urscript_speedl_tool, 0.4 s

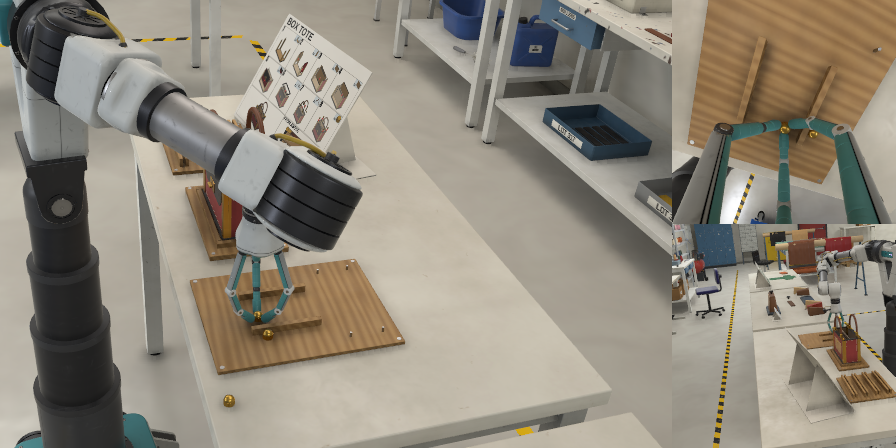R -69 893 1126, 0 100 0, 15 0 -99, 12, tips 0 -12 198, 12 7 199, -11 6 199. Base. Camera 909, 4 53 85, 100 -8 0

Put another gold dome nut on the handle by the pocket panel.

speedl(in_tool([0.002, -0.008, -0.039, 0.00, 0.00, 0.09]), a=5)
rq_move(255)
set_thumb([0.000, 0.000, 0.000])
set_index([0.000, 0.000, 0.000])
set_middle([0.000, 0.000, 0.000])
set_base([0.000, 0.000, 0.000])
